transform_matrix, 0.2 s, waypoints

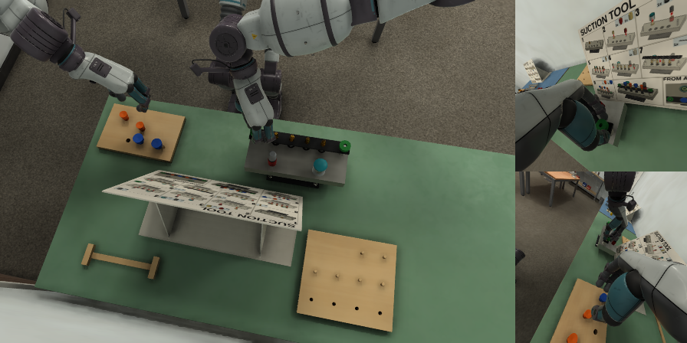R 610 -184 956, 0 0 -100, 17 99 0, 40, tips 22 28 153, 34 89 154, 9 88 155. L 626 155 924, 0 0 -100, -74 -68 -1, 20, tips 22 -36 153, 34 -76 155, 9 -77 154. Base. Camera 1054 271 1772, -35 -10 -93, -19 98 -3
right matrix: -0.986 0.167 -0.002 0.610 0.167 0.986 0.001 -0.184 0.002 0.001 -1.000 0.956; gripper: 0.040; thumb: 0.022 0.028 0.153; index: 0.034 0.089 0.154; middle: 0.009 0.088 0.155
left matrix: 0.678 -0.735 0.003 0.626 -0.735 -0.678 0.005 0.155 -0.001 -0.006 -1.000 0.924; gripper: 0.020; thumb: 0.022 -0.036 0.153; index: 0.034 -0.076 0.155; middle: 0.009 -0.077 0.154
base: 0.000 0.000 0.000

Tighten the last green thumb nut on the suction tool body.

right matrix: -0.986 0.167 -0.002 0.610 0.167 0.986 0.001 -0.184 0.003 0.001 -1.000 0.956; index: 0.033 0.089 0.154
left matrix: 0.551 -0.835 0.004 0.626 -0.835 -0.551 0.004 0.155 -0.002 -0.006 -1.000 0.924; gripper: 0.005; thumb: 0.022 -0.045 0.151; index: 0.033 -0.071 0.153; middle: 0.009 -0.073 0.152
